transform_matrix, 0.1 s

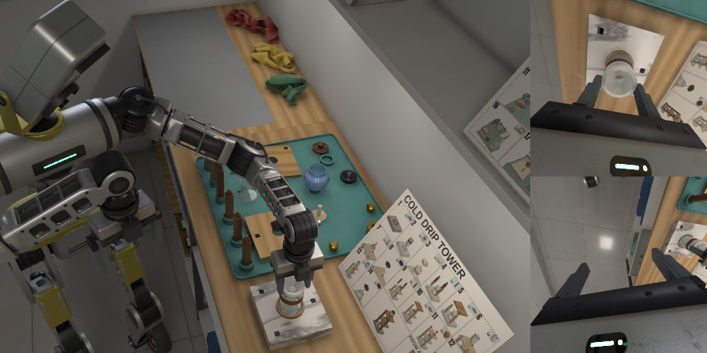R 403 4 361, 0 0 -100, 0 100 0, 110. L 548 323 131, 1 -1 -100, 37 93 0, 57. Base. Camera 1059 -234 1205, -54 48 -69, 63 77 4
right matrix: -1.000 0.000 0.000 0.403 0.000 1.000 0.000 0.004 0.000 0.000 -1.000 0.361; gripper: 0.110
left matrix: -0.931 0.365 0.006 0.548 0.365 0.931 -0.006 0.323 -0.007 -0.003 -1.000 0.131; gripper: 0.057
base: 0.000 0.000 0.000

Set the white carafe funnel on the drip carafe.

left matrix: -0.931 0.366 0.006 0.548 0.366 0.931 -0.005 0.323 -0.007 -0.003 -1.000 0.128; gripper: 0.051
